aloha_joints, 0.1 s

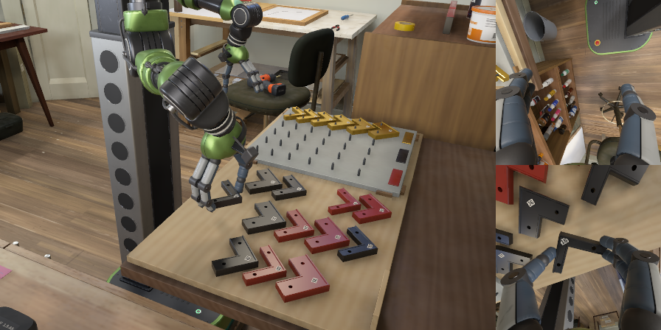R joints 43 2 99 40 -113 79, 394 -428 975, 0 0 -100, -34 -94 0, 65, tips 0 -41 145, 12 39 146, -12 43 146. L joints -11 -51 133 1 -106 -3, 136 202 956, 26 -10 -96, -94 22 -27, 126, tips 0 75 145, 12 -74 147, -12 -74 147. Torso joints 801. Base. Camera 713 -1052 1420, -35 81 -48, 91 41 3
[-0.195, -0.888, 2.313, 0.013, -1.850, -0.050, 1.00, 0.000, 0.075, 0.145, 0.012, -0.074, 0.147, -0.012, -0.074, 0.147, 0.756, 0.043, 1.719, 0.695, -1.974, 1.376, 0.52, 0.000, -0.041, 0.145, 0.012, 0.039, 0.146, -0.012, 0.043, 0.146, 0.801, 0.000, 0.000, 0.000]

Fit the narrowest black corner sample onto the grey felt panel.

[-0.195, -0.888, 2.313, 0.013, -1.849, -0.051, 1.00, 0.000, 0.075, 0.145, 0.012, -0.074, 0.147, -0.012, -0.074, 0.147, 0.624, -0.089, 1.860, 0.715, -1.896, 1.502, 0.40, 0.000, -0.036, 0.145, 0.012, 0.038, 0.146, -0.012, 0.034, 0.145, 0.801, 0.000, 0.000, 0.000]
